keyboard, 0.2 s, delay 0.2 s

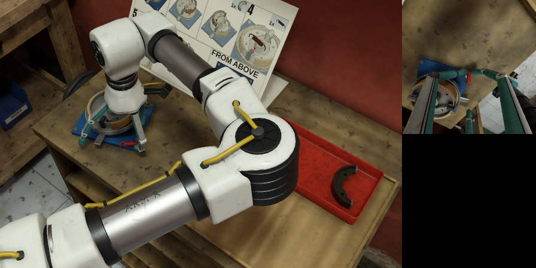R -150 832 587, 0 100 -2, -47 -2 -88, 81, tips 0 -11 199, 9 6 200, -103 59 190. Base. Camera 858, 0 81 59, 100 0 0

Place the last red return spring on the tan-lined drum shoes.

> a4 r25 w4 k1 q9 j1 x15
